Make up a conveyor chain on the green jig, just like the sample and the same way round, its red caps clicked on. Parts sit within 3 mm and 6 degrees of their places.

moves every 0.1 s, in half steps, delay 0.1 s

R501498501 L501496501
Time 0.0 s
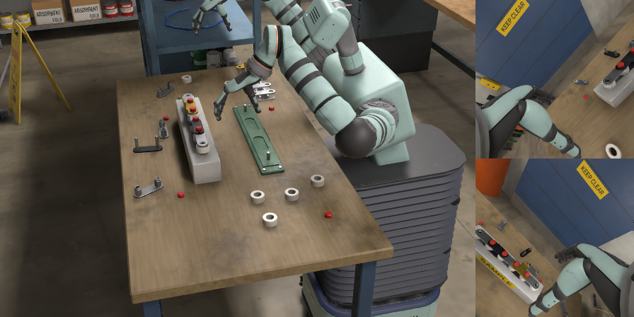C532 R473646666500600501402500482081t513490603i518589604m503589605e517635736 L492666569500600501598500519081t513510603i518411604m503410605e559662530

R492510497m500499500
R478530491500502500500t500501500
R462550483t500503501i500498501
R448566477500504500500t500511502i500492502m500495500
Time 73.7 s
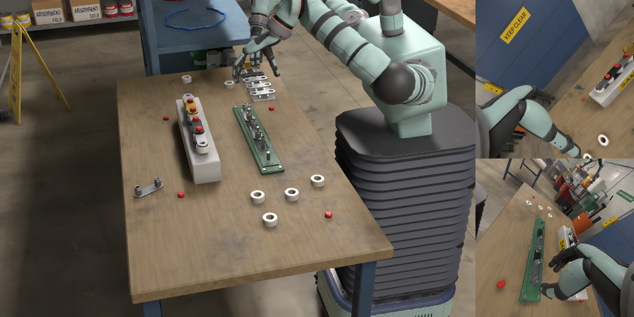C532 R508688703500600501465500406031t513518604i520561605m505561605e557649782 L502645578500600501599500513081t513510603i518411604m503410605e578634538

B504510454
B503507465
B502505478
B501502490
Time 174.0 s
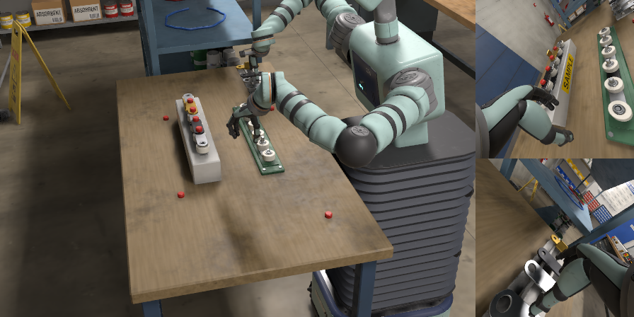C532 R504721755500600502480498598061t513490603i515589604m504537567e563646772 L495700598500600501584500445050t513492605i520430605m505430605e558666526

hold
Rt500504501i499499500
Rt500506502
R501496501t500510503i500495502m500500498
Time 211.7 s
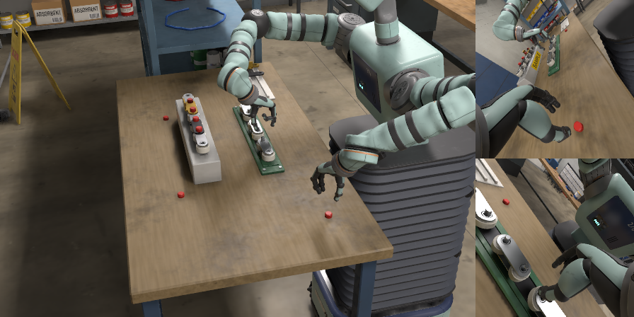C532 R510711639501600498591500541026t513513604i513566606m506536562e506651695 L546715549500600502567501426037t513485604i520436605m505437605e623632521

R498490606503466500500t500499500i500501500
R497494607501466499500
R495498612501466499500
R497500613504466499500
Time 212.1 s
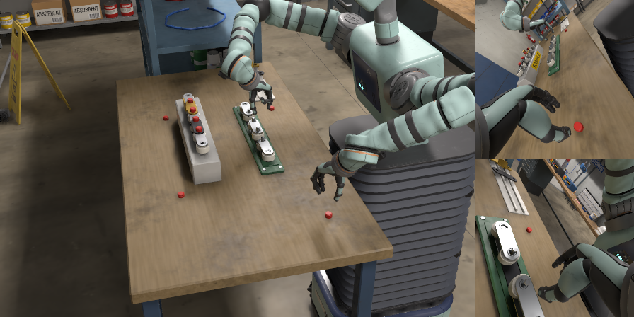C532 R508709663501600498578500562027t512512604i513566606m506536562e509643712 L546715549500600502567501426037t513485604i520436605m505437605e623632521

R498500612503466500500
R498502612503466500500
R497504613503466500500t500499500i500501500
R495504612503466500500
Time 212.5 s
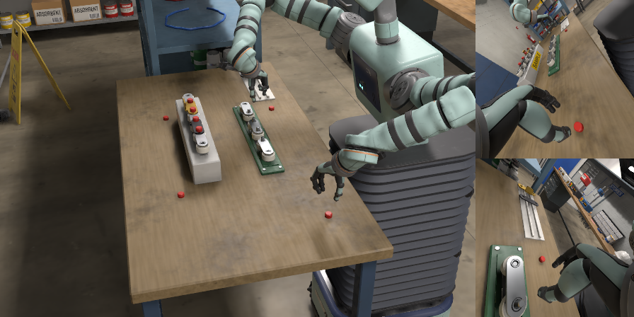C532 R507710687502600499560500580027t512512604i513567606m506536562e516637728 L546715549500600502567501426037t513485604i520436605m505437605e623632521

R495504612503466500500
R497504610503466500500
R498504609503466500500t500499500i500501500
R497506607503466500500
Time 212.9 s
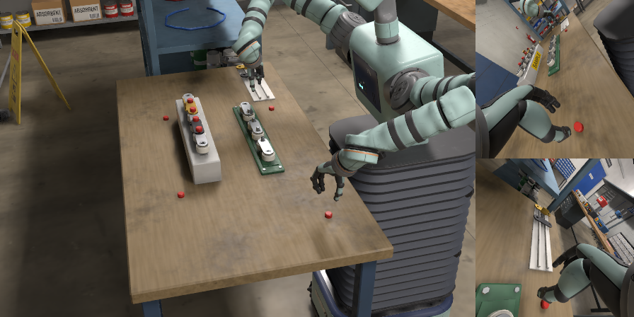C532 R505711711502600500538499592028t512511604i513568606m506536562e527633744 L546715549500600502567501426037t513485604i520436605m505437605e623632521

R495506609503466503500e572518570
R497508610503466503500e581540577
R497510610503468500500e587546572
R498510606503470500500e587542558
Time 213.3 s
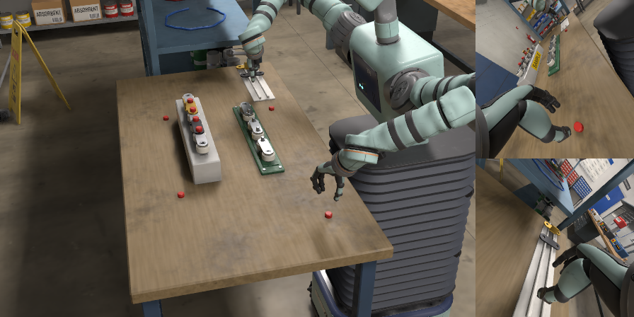C532 R503713734501600500513499599030t512510604i513568606m506536562e543638761 L546715549500600502567501426037t513485604i520436605m505437605e623632521

R500510599503470503500e584536545
R500510588503474503500
R499510575504478502500t500499500i500501500
R498512559503482500500
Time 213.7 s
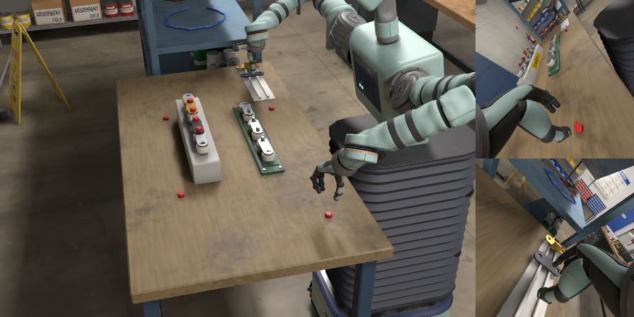C532 R502716755501600501492499600030t512510604i513568606m506536562e561645771 L546715549500600501567501426037t513485604i520436605m505437605e623632521

R499512548501486501500
R500510533501490501500
R501508518501494501500e506496500
R503504509e503494500
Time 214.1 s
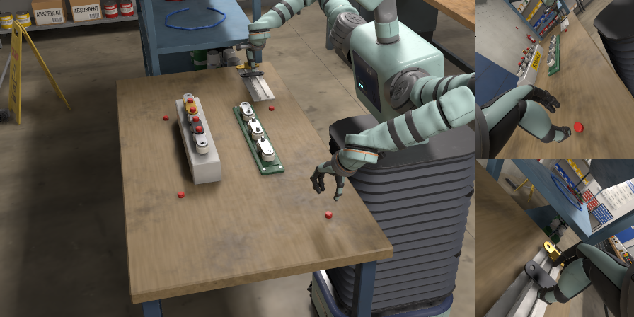C532 R501719766501600502481498598031t512510604i513569606m506536562e568647773 L546715549500600501567501426037t513485604i520436605m505437605e622633521

Re500498500
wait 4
R501496499
hold
hold
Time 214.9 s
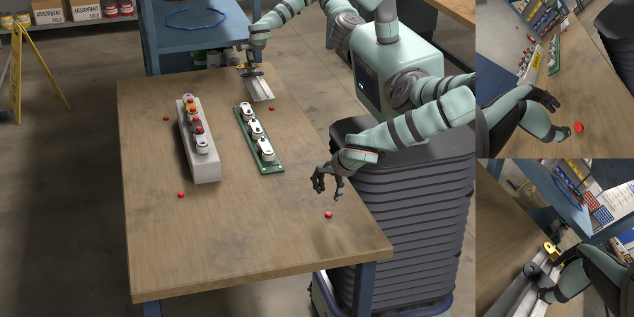C532 R501720767500600502480498598031t512510604i513569606m506536562e569647773 L546715549500600501567501426037t513485604i520436605m505437605e623633521

hold
R504504502t500501500i500499500
R506510503500498500500t500506500i500495500m500500499
R506518503t500503500i500498500m499500500
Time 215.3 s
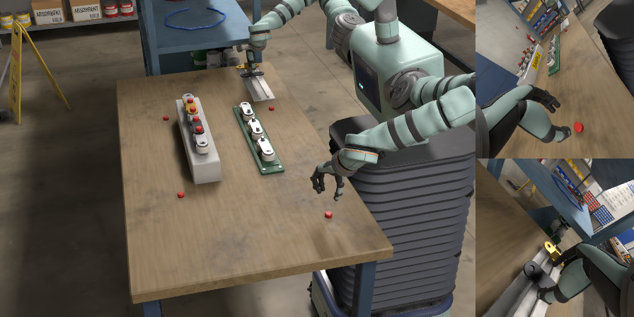C532 R502721767500600502480498598030t512510604i513569606m506536562e568647773 L546715549500600501567501426037t513485604i520436605m505437605e623633521

R506522500i500498500
R504520499t501506499i501494499m500500499
R501512499t500501500i500498500m500500501
R503504500i499500500
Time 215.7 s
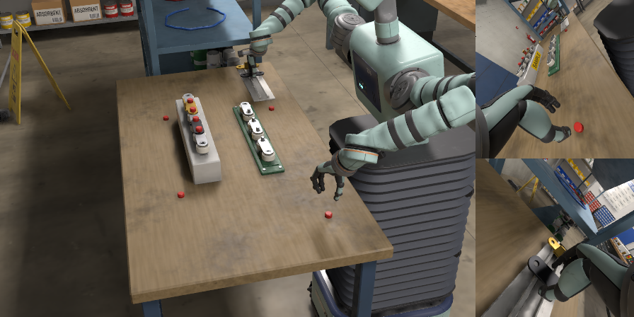C532 R502726767500600502479498598022t513515604i513563605m505536561e567647773 L546715549500600501567501426037t513485604i520436605m505437605e623633521

Rm500500501
Ri500501500
Rt500499500
Rt500503500i500497500
Rt500505500i500495500
Ri500495500
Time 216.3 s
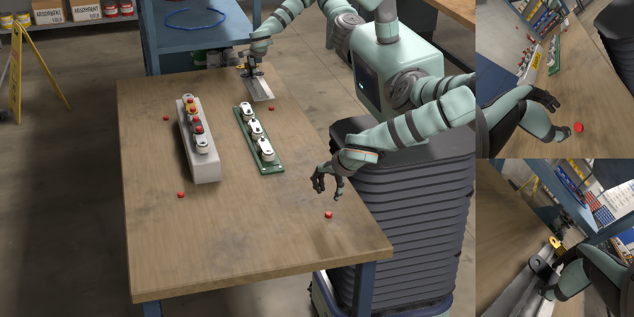C532 R502726767500600502479498598023t513514604i513564605m505536563e566647773 L546715549500600501567501426037t513485604i520436605m505437605e623633521

Rt500504500i500494500
Rt500504500i500494500
Rt500504500i500494500
Rt500501500i500497499
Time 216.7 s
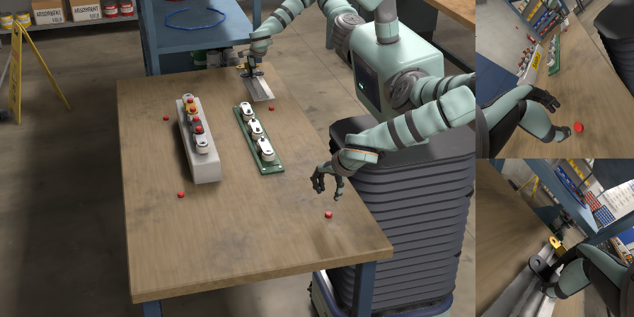C532 R502726767500600502479498598016t513519604i513559606m505536563e566647773 L546715549500600501567501426037t513485604i520436605m505437605e623633521

Rt500505499i501493498m500500498
Rt500506499i501493498m500500497
Rt501508498i501492498
Rm500500497
R502494496m500500497
R502480484499506501500
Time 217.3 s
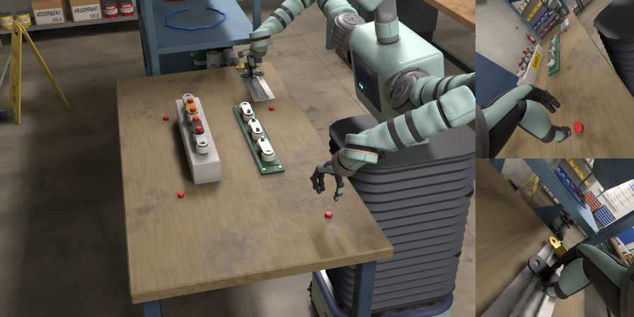C532 R502726767500600502479498598015t513520604i513557605m505536559e566647773 L546715549500600501567501426037t513485604i520436605m505437605e623633521

R501464466499514501500m500500497
R502464435497524500500
R503474407496532498500
R503480393496538498500t500507499m500501498
